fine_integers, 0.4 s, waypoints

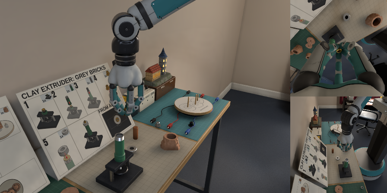R 659 356 221, 0 -1 -100, -98 19 0, 11, tips 0 -13 146, 14 -5 147, 8 12 147, -8 11 147, -13 -4 147. Camera 356 998 584, 32 -85 -41, -93 -36 2
65926,35552,22145,20023,-24156,135,1146,0,-1292,14628,1429,-458,14743,825,1161,14657,-814,1142,14713,-1271,-411,14726

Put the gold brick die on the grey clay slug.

65565,41069,21779,20702,-23591,87,0,0,-415,14154,19,-53,13929,214,169,14055,-10,28,13938,26,-15,13934
